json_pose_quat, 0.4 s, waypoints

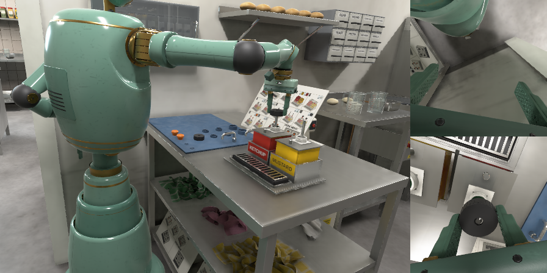R 424 -512 1048, 0 0 -100, -17 98 0, 49. L 70 262 711, 1 2 -100, -53 85 1, 110. Base. Camera -521 -974 1271, 72 62 -32, 66 -75 5
{"right": {"position": [0.424, -0.512, 1.048], "rotation": [0.000, -0.087, 0.996, -0.001], "gripper": 0.049}, "left": {"position": [0.070, 0.262, 0.711], "rotation": [0.007, -0.274, 0.962, 0.007], "gripper": 0.110}, "base": [0.000, 0.000, 0.000]}

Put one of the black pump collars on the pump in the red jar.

{"right": {"position": [0.423, -0.512, 1.043], "rotation": [0.000, -0.086, 0.996, 0.000], "gripper": 0.039}, "left": {"position": [0.070, 0.263, 0.711], "rotation": [0.007, -0.275, 0.961, 0.004]}, "base": [0.000, 0.000, 0.001]}
